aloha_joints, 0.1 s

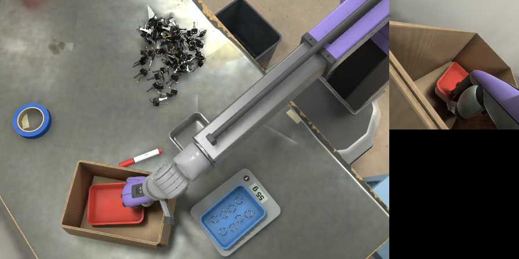R joints -3 79 320 -22 -55 45, 922 -4 66, -8 5 -100, 83 -55 -9, 0, tips 15 40 122, 24 53 121, 7 53 122, -8 29 64, -17 31 57. Torso joints 703. Camera 913 213 1196, -20 -25 -95, -80 60 1
[-0.044, 1.387, 0.320, -0.392, -0.961, 0.785, 0.00, 0.015, 0.040, 0.122, 0.024, 0.053, 0.121, 0.007, 0.053, 0.122, -0.008, 0.029, 0.064, -0.017, 0.031, 0.057, 0.703]

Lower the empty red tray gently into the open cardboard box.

[-0.044, 1.372, 0.323, -0.398, -0.946, 0.793, 0.00, 0.016, 0.052, 0.116, 0.023, 0.049, 0.119, 0.006, 0.045, 0.117, -0.009, 0.029, 0.063, -0.016, 0.031, 0.058, 0.703]
